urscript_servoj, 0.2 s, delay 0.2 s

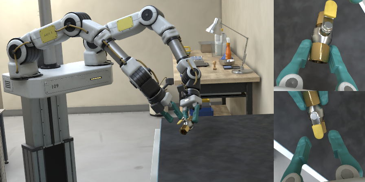R joints -24 63 -4 70 -119 -32 47, 589 113 114, 26 55 -79, 90 15 41, 30. L joints 31 64 23 85 -134 -28 -153, 590 197 81, 43 -52 -74, -90 -15 -42, 25. Torso joints 918. Camera 1706 -1007 541, -75 63 -20, 66 75 -6
servoj([-0.4170, 1.0920, -0.0739, 1.2246, -2.0787, -0.5534, 0.8284]) # right
rq_move(148) # right
servoj([0.5493, 1.1132, 0.3964, 1.4760, -2.3349, -0.4893, -2.6617]) # left
rq_move(166) # left
set_torso([0.918])

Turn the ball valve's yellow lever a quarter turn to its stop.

servoj([-0.4512, 1.1918, -0.0959, 1.0971, -2.0959, -0.5815, 0.8861]) # right
servoj([0.5521, 1.1115, 0.3991, 1.4794, -2.3335, -0.4892, -2.6643]) # left
rq_move(254) # left
